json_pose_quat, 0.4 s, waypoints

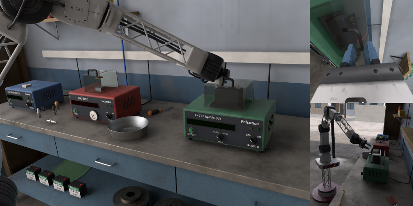R 935 229 1181, 64 64 -42, 30 30 91, 32. Camera 400 -825 1466, 20 93 -32, 97 -24 -7
{"arm": {"position": [0.935, 0.229, 1.181], "rotation": [0.205, 0.323, 0.779, 0.497], "gripper": 0.032}}

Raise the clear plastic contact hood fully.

{"arm": {"position": [0.956, 0.251, 1.165], "gripper": 0.028}}
